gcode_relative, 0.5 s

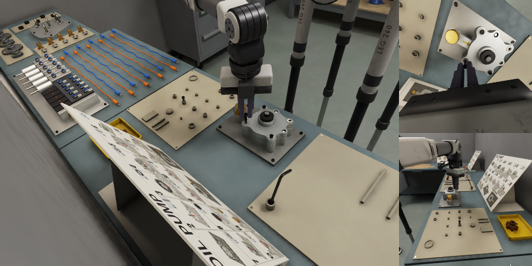R 618 130 90, 0 0 -100, -79 61 0, 8. Base. Camera 923 521 527, -28 -65 -71, -85 51 -13

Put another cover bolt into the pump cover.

G91 G1 X-0.3 Y0.4 Z-3.8 A0.0 B0.0 C0.0 S5.8
